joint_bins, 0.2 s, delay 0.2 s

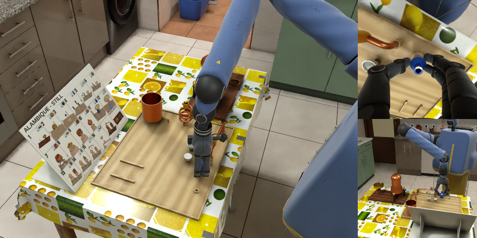R joints 113 1 -115 122 -58 7 72, 501 145 58, 0 0 -100, -71 70 1, 30, tips 0 -27 176, 15 24 178, -15 27 178. Torso joints 581. Base. Camera -27 792 1046, 52 -53 -67, -71 -71 0

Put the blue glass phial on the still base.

137 131 133 130 127 138 129 25 128 129 128 128 127 128 128 127 128 129 128 128 128
